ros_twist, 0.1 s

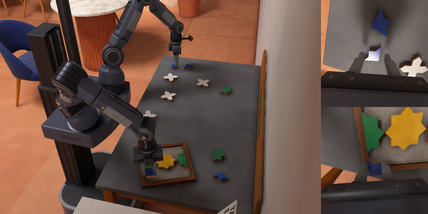R 444 -334 54, 0 0 -100, 90 44 0, 30. L 306 545 47, 0 0 -100, 37 -93 0, 48. Base. Camera 783 -1139 1044, -26 75 -61, 95 31 -3

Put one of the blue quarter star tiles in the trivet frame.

right_twist: {linear: {x: -0.005, y: -0.008, z: -0.041}, angular: {x: 0.00, y: 0.00, z: 0.00}}
right_gripper: {position: 0.019}
left_twist: {linear: {x: 0.000, y: 0.000, z: 0.000}, angular: {x: 0.00, y: 0.00, z: 0.00}}
left_gripper: {position: 0.048}
cmd_vel: {linear: {x: 0.000, y: 0.000}, angular: {z: 0.00}}
